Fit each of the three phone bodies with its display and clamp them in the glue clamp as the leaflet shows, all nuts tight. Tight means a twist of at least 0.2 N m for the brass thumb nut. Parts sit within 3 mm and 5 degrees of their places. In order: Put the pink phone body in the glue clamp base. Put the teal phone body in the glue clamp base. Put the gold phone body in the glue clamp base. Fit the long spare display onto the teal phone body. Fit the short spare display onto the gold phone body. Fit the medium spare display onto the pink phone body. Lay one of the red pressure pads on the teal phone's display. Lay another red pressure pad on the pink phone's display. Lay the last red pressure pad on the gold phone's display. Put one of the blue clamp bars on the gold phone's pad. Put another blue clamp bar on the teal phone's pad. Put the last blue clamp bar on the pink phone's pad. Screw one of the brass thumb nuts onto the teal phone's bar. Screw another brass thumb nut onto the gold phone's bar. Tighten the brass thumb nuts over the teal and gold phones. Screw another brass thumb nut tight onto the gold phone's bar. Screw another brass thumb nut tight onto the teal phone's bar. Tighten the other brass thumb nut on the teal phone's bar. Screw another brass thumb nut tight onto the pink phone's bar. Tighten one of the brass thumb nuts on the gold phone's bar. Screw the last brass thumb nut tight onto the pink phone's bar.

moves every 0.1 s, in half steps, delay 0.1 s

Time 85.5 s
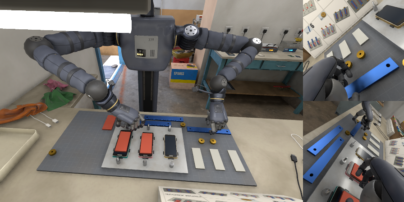C537 R478614357500600499600500495033t515514609i515580610m507543574r490540566l479539559e388543394 L572626366500600500508500600021t516479607i517428608m507456574r490460566l479461560e632550441

R409506568e424500582
R411520566e432508585
R423540558e449518572
R440552542
R462556526
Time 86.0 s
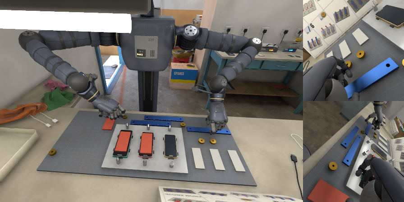C537 R455618374500600499600500495033t515514609i515580610m507543574r490540566l479539559e369544414 L572626366500600500508500600022t516479607i517428608m507456574r490460566l479461560e632551441

R483548513
R495526504
R500508500
hold
R500500500
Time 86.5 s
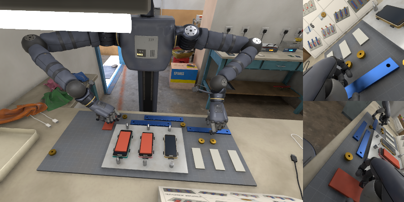C537 R450627377500600500600500496033t515514609i515580610m507543574r490540566l479539559e367548418 L572626366500600500508500600022t516479607i517428608m507456574r490460566l479461560e632551441

R500502500 L500502500
R501510498 L500512500
R501518498 L499524502
R501520498 L499526502
R501516498 L500522500
R500510500i500501501
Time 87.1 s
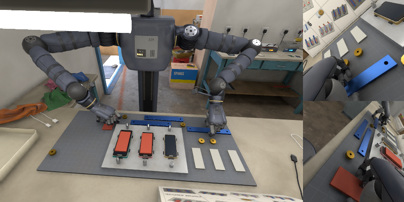C537 R450630377500600500600500495033t515514609i515580610m507543574r490540566l479539559e367549417 L572630366500600500508500600022t516479607i517428608m507456574r490460566l479461560e632552440

hold
L500504500500500500500
Li500499501
Ri499501502
Rt501504498i501496499 Lt501496500i500504501
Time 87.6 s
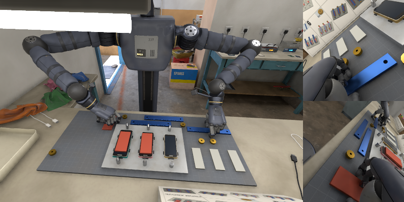C537 R450631377500600499600500495033t515513609i516580609m507543574r490540566l479539559e368549417 L572631366500600499508501600022t516479606i517428607m507456574r490460566l479461560e632553440

Rt501506498i501495498 Lt501495500
L500506500i501505500
Rt500499500i501496499 Li500505500
Rt500501500i500499500 Lt500503500i501505500
Rt500504499i500496499m500500499r500500499l500500499 Li501504500
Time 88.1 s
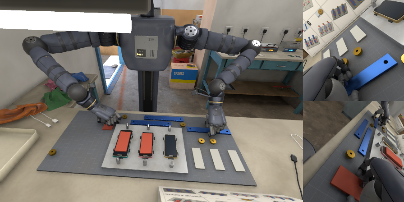C537 R450631377500600500600500495027t516517607i516576607m507543574r490540566l479539559e368550417 L572631366500600499508501600015t517474606i517433607m507456574r490460566l479461560e632553440

Rt501508498i501493498m500500497r500500497l501500497 Lt500501500i500501500r500500499
Rt501510498i501492498 Lt500496499i500503499m500500498r500500498l500500498
Rt501508499m500500497r500500497l501501497 Lt500492498i501506498m500500497r500500497
Rt501508499i501491499m500500497r500500497 Li501507498m500500497r500500497l500500497
Rm500500497r500500497l500500498 Lt500492498i501508497m500500497r500500497
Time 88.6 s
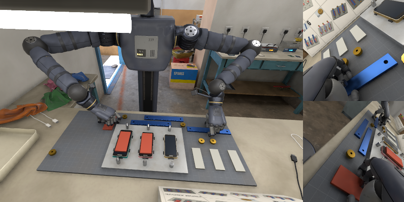C537 R450631377500600500600500496025t516519606i516576607m507543570r490540562l479540556e368550417 L572631366500600499508501600013t517474606i518434607m507456572r490460564l479461558e632553439

Rm500500497r500500497l500500498 Lt501492498m500500497r500500497l501500498
Lm500500497r500500497l501499498
Ri501492498m500500497r500501497l500501498 Lm500500497r500500497l500499498
hold
Rm500500497l500501498 Lm500500497r500499497l500500498
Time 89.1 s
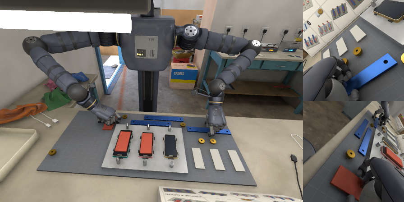C537 R450631377500600500600500496025t516519606i516575607m507543566r491540558l479540553e368550417 L572631366500600499508501600013t517473606i517434607m507456567r490460560l479460554e632553440

Rm500501498r499501499
R499500502 Lm500500497l500499498
R500482500
R507460497m500501499r500501499l500501499 Lm500499499r499499499l500499499
R527438487e508472484
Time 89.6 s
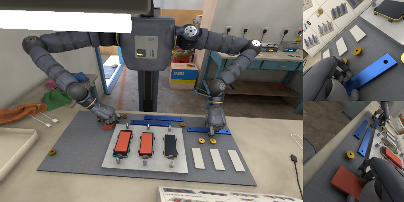C537 R450629377500600500600500495025t516519607i516575607m507544563r490541557l478541551e367549417 L572631366500600500508500600013t517473606i517434607m507456563r490459557l478459552e632553440

R551430476e523464460
R573440463 Lr500498499
R587456453500502500500
R593472450
R596482450e575488422
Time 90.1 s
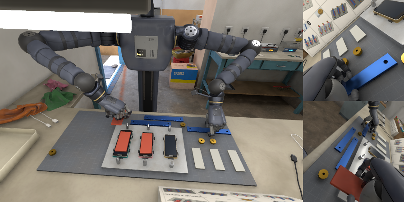C537 R467614369500600500600500495026t516519607i516575607m507545562r490542556l478542550e375542406 L572631366500600500508500600013t517473606i517434607m507455563r490457556l478458551e632553440

R599492449e582492427
R601498446e592500430
R601506446e591510439
R600508447e595512447
R598516451e596516454
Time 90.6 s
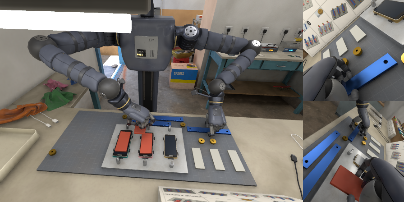C537 R494613355499600500600501495026t516519607i516575607m507545562r490542556l478542550e398542387 L572631366500600500508500600013t517473606i517434607m507455563r490457556l478458551e632553440

R596520454
R590524455
R581530459
R563532464498502499500
R546532472
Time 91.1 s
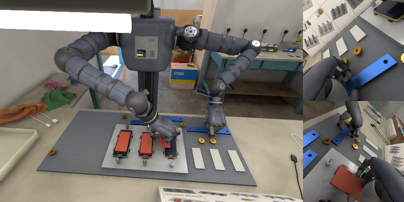C537 R518619344500600501600500495026t516519607i516575607m507545562r490542556l478542550e424549378 L572631366500600500508500600013t517473606i517434607m507455563r490457556l478458551e632553440

R525528483e534518498
R511524493 L500504500
R502514497
hold
hold
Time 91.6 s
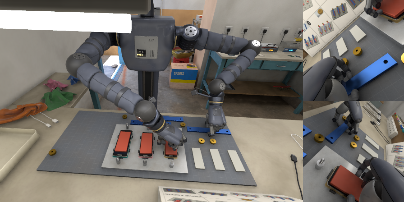C537 R523625341500600500600500494026t516519607i516575607m507545562r490542556l478542550e433554377 L572631366500600500508500600013t517473606i517434607m507455563r490457556l478458551e632553440

hold
Rt500506499i501494499r500501500
R501500498t500502500i500498500
R501498498t500499500i500501500r500499500
R500494500t500498500i500502499r500499500
R498486499t499497502i499503502
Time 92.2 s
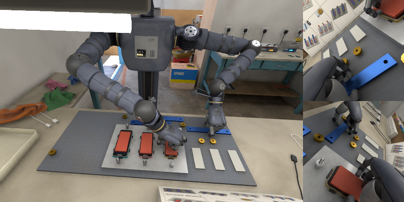C537 R523625341500600500600500494028t516518607i516577607m507545562r490542556l478542550e433554377 L572631366500600500508500600013t517473606i517434607m507455563r490457556l478458551e632553440

R498480499t499497502
R500486500m500499503r500499502l500499501
Rm500499506r500499504l500499503
Rt500499500l501497504
Rm500500506r500499506l501498505
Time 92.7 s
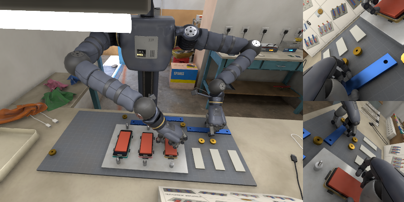C537 R523622341500600500600500494032t515515609i515579610m507544567r490541559l478541553e432552377 L572631366500600500508500600013t517473606i517434607m507455563r490457556l478458551e632553440

Rm500500506l500499503
Rr500500504l500500502
R501500498r500500502l500500502
Rr500500502
Rm500500501l501500502
hold
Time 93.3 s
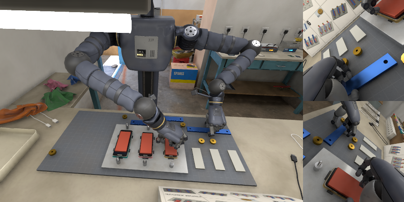C537 R523622341500600500600500494032t516514609i515579610m507544574r490540566l479539558e432553377 L572631366500600500508500600013t517473606i517434607m507455563r490457556l478458551e632553440

hold
R500484507500506500500t500495508i500508512l500500501
R500470519500516500500t500491513i500509514e485454498
R498468529500526500500t500493511e487422499 Le498504499
R498474537500534500500
R498478541500536500500
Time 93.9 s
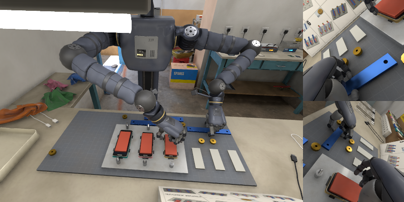C537 R523617344500600499599500483045t516506621i515589623m507544574r490540566l479539560e430543377 L572631366500600500508500600013t517473606i517434607m507455563r490457556l478458551e632553440

R498482544502536501500t500499500e517408511
R497488543502538501500e512436510
R498494544502538501500e500478504
R499496542501538498500e487512499
R499494539501538498500e482534495
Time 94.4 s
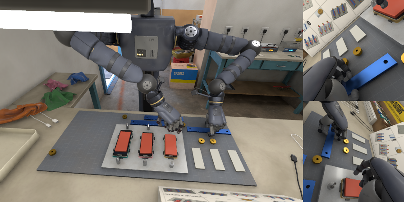C537 R522613356499600500588501452046t516505622i515588624m507544574r490540566l479539560e432525379 L572631366500600500508500600013t517473606i517434607m507455563r490457556l478458551e632553440

R500494545500542500500e485550493
R497498564500558500500e505556492
R496502585500574500500e539542491
R497508595500582500500
R498518596499584502500e589576495 Le500502500
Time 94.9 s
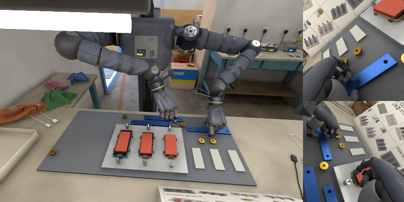C537 R521612371500600500555500417046t516505622i515588624m507544574r490540566l479539560e432536377 L572631366500600500508500600013t517473606i517434607m507455563r490457556l478458551e632553440

R499534584499576502500e582622505
R495546571502564501500e565644520
R497548546502542501500e539620525
R499542523501520503500e519580522
R502526508501506503500e508544514
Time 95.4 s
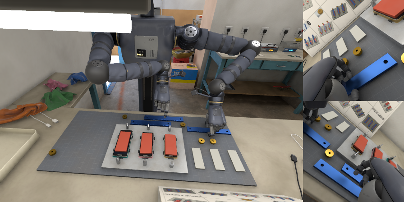C537 R520620391501600500497500400046t516505622i515588624m507544574r490540566l479539560e449564380 L572631366500600500508500600013t517473606i517434607m507455563r490457556l478458551e632553440

Re501516506
hold
hold
R498510499
R498516499e494520506
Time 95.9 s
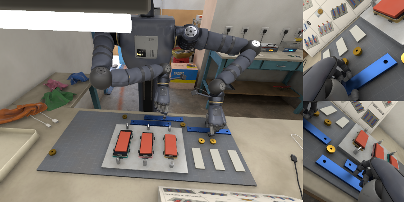C537 R520623392500600500494500400046t516505622i515588624m507544574r490540566l479539560e449569382 L572631366500600500508500600013t517473606i517434607m507455563r490457556l478458551e632553440

R498516499e492528509
R498512499e494526510
R498506506e498524511
R500504514e502526511
R502504523i499498500e507526511
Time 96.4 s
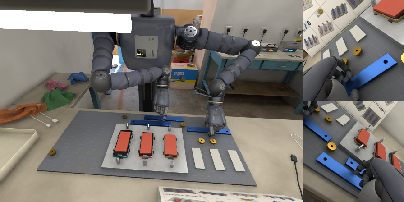C537 R519626392500600499494499400047t516505622i515591623m507544574r490540566l479539560e448575384 L572631366500600500508500600013t517473606i517434607m507455563r490457556l478458551e632553440

R503504525e510526514
R502504523t499500501i500497500e508526514
R501502517e504524512
hold
R501500503i500497500
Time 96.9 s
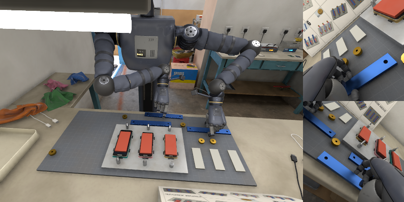C537 R520627398500600500495500400047t515505623i515590623m507544574r490540566l479539560e449581387 L572631366500600500508500600013t517473606i517434607m507455563r490457556l478458551e632553440

Ri500497500
hold
R501500498t500501498i500499500
R500496493500502500500t501507492i500501500
R500490486500504500500t501511484e495506504
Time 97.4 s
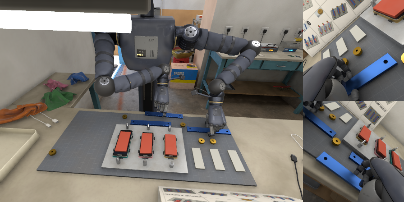C537 R520627398500600500495500400045t515505623i515588623m507544574r490540566l479539560e450582387 L572631366500600500508500600013t517473606i517434607m507455563r490457556l478458551e632553440

R497492475500506500500t501511486e489512507
R496500469500506500500t500508493i500499499e488510504
R500506478500504500500t499499503i500493497m500500499l500500499e492510505
R500508493t500502499i500497495m499500500l501500500e496514507
Rt501503498i501491486l501500500e498510506
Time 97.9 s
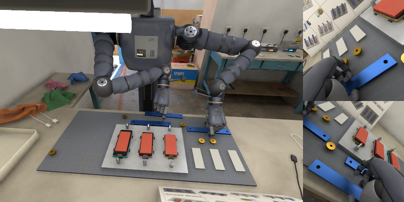C537 R519626393500600500490500400031t516519609i515586622m507544574r490540566l479539559e448584388 L572631366500600500508500600013t517473606i517434607m507455563r490457556l478458551e632553440

Rt501499497i502491488l500500501
Rt501501499i502491492
Rt500503499i499501502m500500499r500500499l500500499
Rt500502500i500498500m501500500r500501500l500500499
Ri501496498
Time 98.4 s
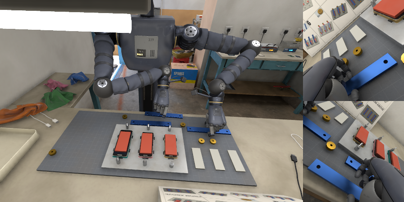C537 R519627393500600500490500400023t517521606i516574609m506544574r490540566l479539560e447585389 L572631366500600500508500600013t517473606i517434607m507455563r490457556l478458551e632553440

Rt500503499i502491495m500500497r500501498l500501498
Rt500499500i500500499m500499500r499500500l500500501
Rt500499500m500500501r500499501
Rm500500502
hold
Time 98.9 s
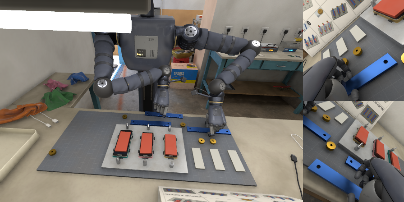C537 R519627393500600500490500400020t516522606i517571607m506543573r490540566l479539559e447585389 L572631366500600500508500600013t517473606i517434607m507455563r490457556l478458551e632553440

hold
R501514498e496518510
R501526498e494534520
R498526499e492534521
R498520499e494524517
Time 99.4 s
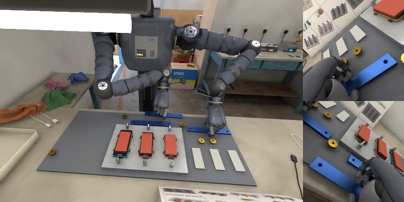C537 R519630393500600500490500400022t516521606i517572607m506544574r490540566l479539560e447589391 L572631366500600500508500600013t517473606i517434607m507455563r490457556l478458551e632553440

R500512500
hold
hold
Rt500505500i500496501
Re500512507
Rt501504500
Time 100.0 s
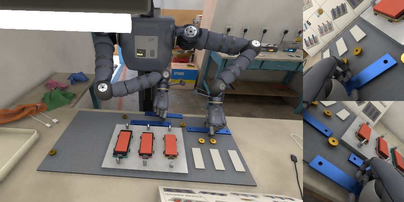C537 R519631392500600499490499401019t516523606i517571607m506544574r490540566l479539560e446592393 L572631366500600500508500600013t517473606i517434607m507455563r490457556l478458551e632553440

Rt500497500i500496501
Ri500496501
Rt500497500
Ri500496501
Ri500496501
Ri501496501
Ri501495500
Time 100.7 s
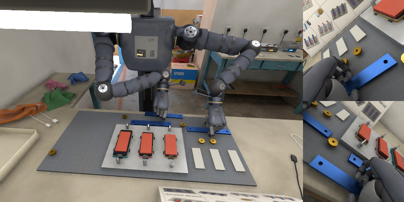C537 R519631392500600499490499401019t517522606i517567607m506544574r490540566l479539560e446593394 L572631366500600500508500600013t517473606i517434607m507455563r490457556l478458551e632553440

hold
Rt500501500i500499500
Rt500504499i500498499m500500499r500501499l500500499
Rt500507498i500495498m500500497r500500497l501500497
Rt501508498i501493498
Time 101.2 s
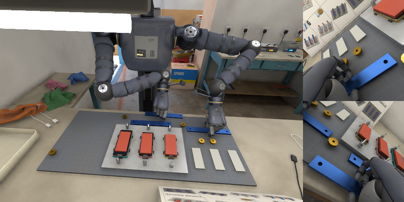C537 R519632392500600499490499401015t517524606i518565606m506544574r490540566l478539559e446593394 L572631366500600500508500600013t517473606i517434607m507455563r490457556l478458551e632553440

R501504503i501493498m500500497r500500497l501501497
Rt501507498i502491497m500500497r500500497l501500497
Rm500500497r500500497l500500498e498512511
Rm500500497r500500497l500500498
Rm500500497r500500497l500500498
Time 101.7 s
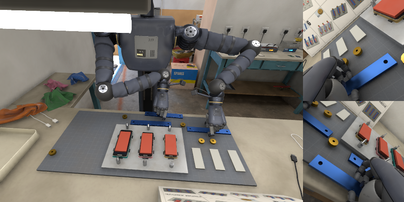C537 R519631392500600499490499400013t518527606i518565607m506544568r491540561l479539555e445594394 L572631366500600500508500600013t517473606i517434607m507455563r490457556l478458551e632553440

hold
Ri501490497m500500497r499501498l500501498 Lt500493497i502509498
hold
hold
Rm500501498r500501499l500501499
hold
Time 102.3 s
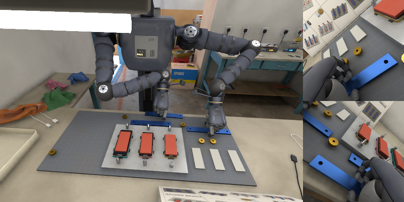C537 R519631392500600499490499400013t517527606i518565607m506544564r490541557l478541552e445595395 L572631366500600499508501600013t518473606i518434607m507455563r490457556l478458551e632553440

hold
Rr500502499
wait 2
R495486497502498501500 L499486502
R488466490502492501500e486468474 L496468500500504500500
R472448470500474500500e449444458 L471456486500524500500
R453442454500454500500e404434458 L442458475500548500500
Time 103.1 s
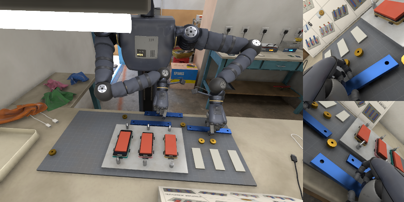C537 R518628391499600500493500400013t518527607i518565608m506545563r490543556l478541551e444592393 L572628366500600499509501600013t517473606i518434608m507455563r490457556l478458551e632552441

R439450440501440498500e369430471 L425464465500564500500e488512455
R432464431503434499500e353426489 L422472462500568500500
R428474426502430501500e349426511 L422476462500570500500
R428478423500428500500e357428528 L422478462500570500500
R427484425501426498500e374434538 L422480462500570500500
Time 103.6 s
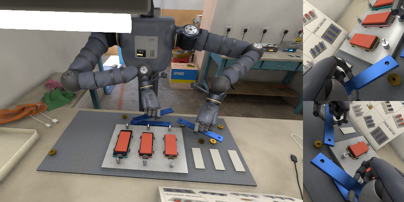C537 R503617375499600500544501410013t518527607i518565608m506545563r490543556l478541551e412573387 L554620357500600500559500581013t517473606i518434608m507455563r490457556l478458551e628555428

R427490425501428498500e401434537 L424484463500568500500
R433492429499436497500e431432527 L432488466500562500500
R441494436499442497500t499506497i502490495l500501500 L441492470499556502500
R445496441501446498500 L447494471499552502500
R447502442501446498500 L446494473499550502500
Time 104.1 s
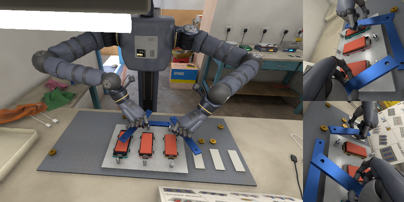C537 R486615357499600500588501453013t518527607i518565608m506545563r490543556l478542551e389557394 L535616348500600500594500534013t517473606i518434608m507455563r490457556l478458551e616561407

R447504445499448497500 L446496473500548500500
R459510457499458497500 L455504478498538499500
R473514471500470500500 L467508484498528499500
R489510488499482502500 L485506493
L496500500499504502500
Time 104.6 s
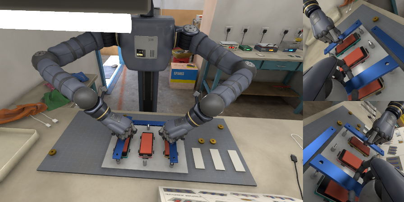C537 R474617344501600500600500491012t517527607i518565608m506545563r490543556l478542551e390558394 L523616341500600500600500496013t517473606i518434608m507455563r490457556l478458551e602565393

R502498501500500500500 Lt501493497i501509495
R500498500 L501498503500500500500
L500500500
hold
hold
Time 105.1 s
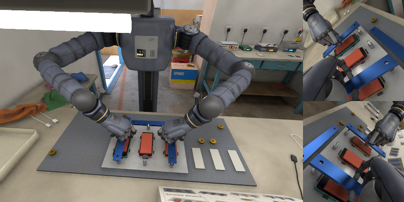C537 R474617344500600500600500494012t517527607i518565608m506545563r490543556l478542551e390559394 L522617341500600500600500495013t517473607i518434608m507455563r490457556l478458551e601565393

R497496501 L502502501
R493494500500498500500 L503504499500498500500
R496502500 L503508499
R498514499 L502510501
R500516500 L500510500
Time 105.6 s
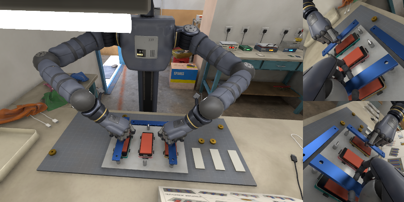C537 R473617343500600500600500495012t517527607i518565608m506545563r490543556l478542551e390559394 L523618341500600500600500495013t518473607i518434608m507455563r490457556l478458551e601566393

R500512500 L500508500
hold
L500502500
hold
Rt499505498
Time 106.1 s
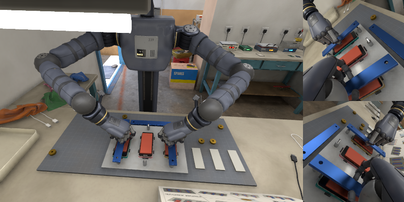C537 R473620343500600500600500495012t517527607i519565608m506545563r490543556l478542551e391560394 L523620341500600500600500495013t518473607i518434608m507455563r490457556l478458551e601566393

R500502500 L500500500
R500510500 L499508502
R502518501 L499516502
R502516501 L500518500
R502516501 L501512498
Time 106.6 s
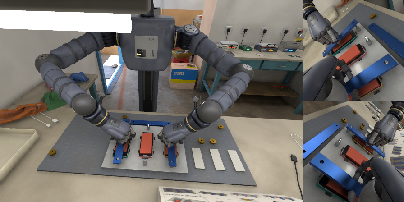C537 R473621343500600500600499495013t517527607i519564608m506545563r490543556l478542551e391561394 L523622341500600500600500495013t518473607i518434608m507455563r490457556l478458551e601567393

L501506498
hold
hold
Rt499503499i500495498 Lt500496498i500504498
Rt500501500i500499500 L500500500t500500501i500501500
R500508500t500498500i500501500 L500498500t500502500i500499500
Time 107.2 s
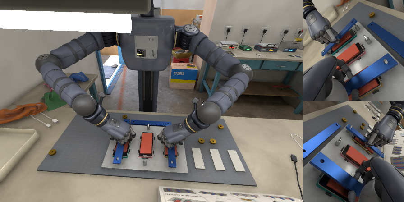C537 R473622344501600500600499495013t517527607i518565608m506545563r490543556l478542551e391562394 L523623341500600500600500495013t517473607i518434608m507455563r490457556l478458551e601568393

R501494498t500497499i501502499 L500494500t500503500i500497500
R500482500t499495500i500503499 L500486500t500504501i500496500
R498480503t499496500i499503500 L502480501t500504500
R499486502t500499500i499504500m500499505r500498504l501498503 L502486501t499502500i499497500m500501505r500501502l500501503
Rm500499506r500499503l500499503 L499494502t499500499m500500506r500502506
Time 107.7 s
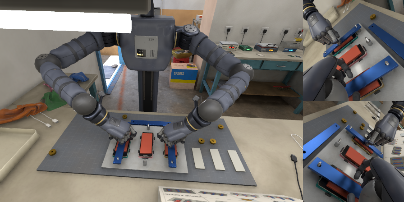C537 R473620344500600500600500495020t516521607i518569607m506545563r490543556l478542551e391561394 L523620341500600500600500495021t518478607i518430608m507455563r490457556l478458551e601567393

Ri499502501m500500506r500498506l500499504 Li499499500m500500506r500501504l501503504
Rm500500506r500500504l500499502 Lm499500506r500503504l501502503
Ri499500500m500500505r500500504l500500502 Lr500502504l501501503
Rm500500504r500500502l500500502 Lm500500503
Rm500500502r500500502 Lr500500502l500500502
